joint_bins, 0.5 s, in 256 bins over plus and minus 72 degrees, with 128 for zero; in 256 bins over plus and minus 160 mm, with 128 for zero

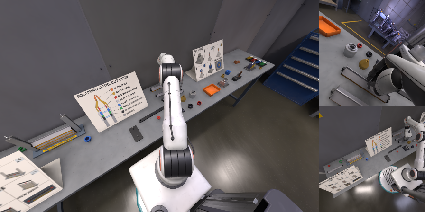R joints 32 59 57 -57 119 114, 530 -386 44, 0 1 -100, -100 5 0, 0, tips 21 58 176, 33 76 178, 9 77 178, -14 59 81, -31 58 73. Torso joints 538. Base. Head -34 52. Camera 4 113 778, 51 -34 -79, -56 -83 0

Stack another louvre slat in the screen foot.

128 124 129 125 131 124 0 128 128 128 128 128 128 128 128 128 128 130 127 128 129 128 128 128 128 128 128 128
